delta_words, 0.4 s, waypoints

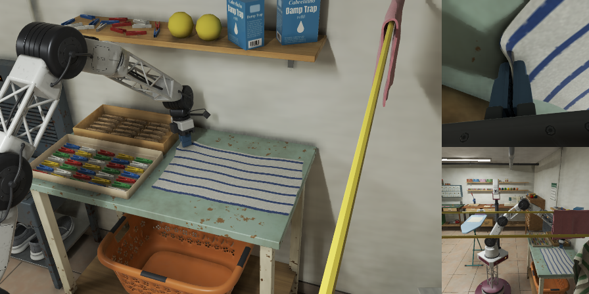R -177 949 1518, 9 98 -15, 50 -18 -85, 2. Camera 1830, -2 54 84, 100 4 0

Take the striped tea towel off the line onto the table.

R down 1 away 4 tipaway 0 close 2
